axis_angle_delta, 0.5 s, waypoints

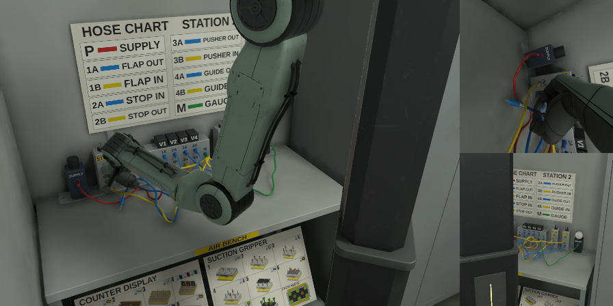R 578 -275 63, -20 -50 -84, 95 -32 -3, 0, tips 21 46 129, 25 63 131, 8 54 76, -13 51 68. Base. Camera -57 642 733, 28 -84 -46, -95 -32 0

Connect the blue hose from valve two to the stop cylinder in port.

position: -1.7 0.6 7.5; rotation: -0.89 0.37 -0.26 12.6; gripper: 0.0; thumb: 0.6 2.7 -1.8; index: 0.6 -2.5 -2.0; middle: 0.0 0.0 0.1; ring: 0.0 -0.1 0.0
base: 0.0 0.0 0.0
